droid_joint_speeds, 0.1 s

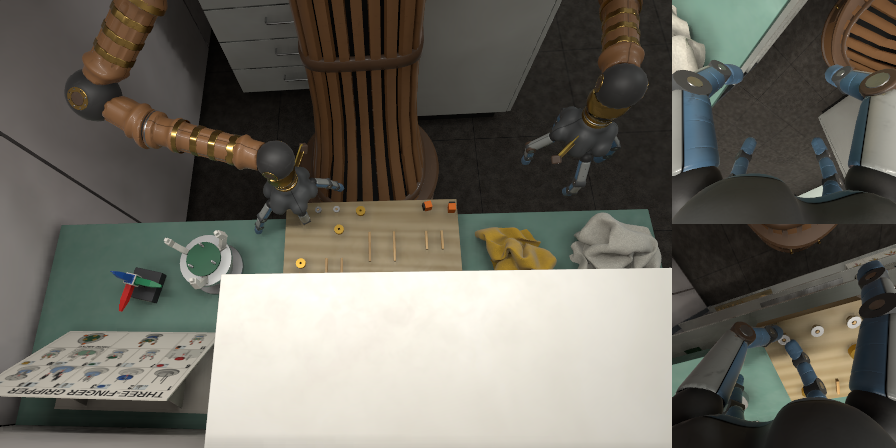R joints 61 60 -123 125 47 -84 47, 428 -169 37, 0 0 -100, 88 47 -1, 12, tips 0 -16 178, 123 0 173, 0 16 178, -123 0 174. L joints -59 -55 67 130 50 -97 104, 340 500 109, 0 0 -100, -1 -100 0, 150, tips 0 85 179, 85 0 179, 0 -84 179, -84 0 179. Torso joints 498. Base. Camera 861 50 1125, -33 -10 -94, -1 99 -10

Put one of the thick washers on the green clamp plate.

[-0.01, 0.05, 0.12, 0.14, 0.10, -0.13, 0.05, 1.00, 0.000, 0.000, 0.000, 0.000, 0.000, 0.000, 0.000, 0.000, 0.000, 0.012, 0.000, 0.010, 0.00, 0.00, 0.00, 0.00, 0.00, 0.00, 0.00, 0.23, 0.000, 0.000, 0.000, 0.000, 0.000, 0.000, 0.000, 0.000, 0.000, 0.000, 0.000, 0.000, 0.000, 0.000, 0.000, 0.00]
